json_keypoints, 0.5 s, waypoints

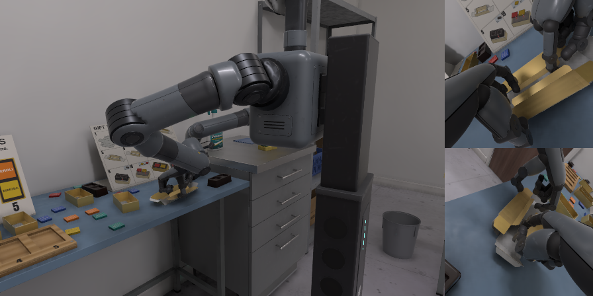R 525 -65 816, 1 -8 -100, -9 99 -8, 0, tips 35 77 94, 29 109 121, 6 41 64, -13 37 60. L 477 76 819, 2 0 -100, -100 -7 -2, 28, tips 17 -16 108, 27 -76 109, 6 -44 75, -13 -40 67. Base. Camera -266 852 1229, 54 -81 -21, -83 -55 -2
{"right": {"points": [523.7, -55.2, 935.2, 525.5, -74.7, 816.4, 523.8, -54.9, 814.8], "thumb": [35.4, 77.4, 94.3], "index": [29.4, 108.9, 121.0], "middle": [5.6, 40.5, 64.5], "ring": [-13.0, 37.2, 59.7]}, "left": {"points": [474.9, 76.2, 939.4, 453.4, 74.4, 818.9, 501.0, 77.9, 819.9], "thumb": [17.2, -15.9, 107.9], "index": [26.7, -76.1, 108.9], "middle": [5.6, -44.1, 74.7], "ring": [-13.1, -40.4, 66.6]}, "base": [0.0, 0.0, 0.000]}

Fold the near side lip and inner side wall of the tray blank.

{"right": {"points": [522.7, -54.6, 929.7, 524.3, -76.4, 811.3, 522.5, -56.6, 809.3], "thumb": [35.0, 77.6, 94.5], "index": [29.4, 107.6, 121.0], "middle": [5.6, 40.5, 64.4], "ring": [-13.0, 37.0, 59.5]}, "left": {"points": [497.4, 76.5, 948.5, 477.0, 75.0, 828.0, 522.9, 78.5, 829.0], "thumb": [18.2, -17.9, 107.9], "index": [26.7, -75.9, 108.9], "middle": [5.6, -44.1, 74.8], "ring": [-13.2, -40.4, 66.7]}}
